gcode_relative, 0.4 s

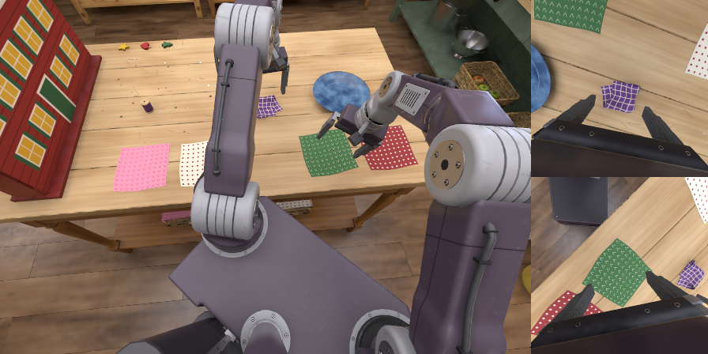R 439 135 93, 5 26 -97, -26 94 24, 110. L 471 435 81, 1 1 -100, -78 63 0, 100. Camera -10 42 698, 34 28 -90, 64 -77 0

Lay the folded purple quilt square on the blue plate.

T1 G91 G1 X0.0 Y0.1 Z0.0
T2 G91 G1 X12.3 Y-20.9 Z-26.0 A1.4 B2.1 C15.0 S21.5
